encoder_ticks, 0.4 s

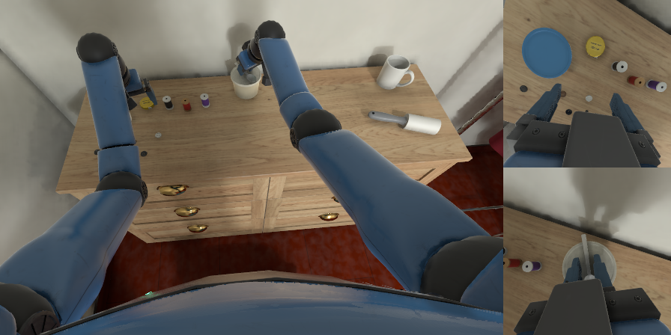R joints -10 56 41 12 -65 -22, 820 -49 99, 49 27 -83, 49 -87 1, 26. L joints 7 39 82 0 -108 7, 673 293 115, 23 3 -97, 25 -97 3, 94. Torso joints 592. Camera 96 -6 700, 49 -4 -87, -9 -100 0
1939,2682,2520,2182,1305,1798,26,2133,2493,2985,2050,815,2132,94,592

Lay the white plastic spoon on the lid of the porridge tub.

1940,2663,2573,2185,1282,1803,26,2133,2493,2986,2051,815,2132,94,592
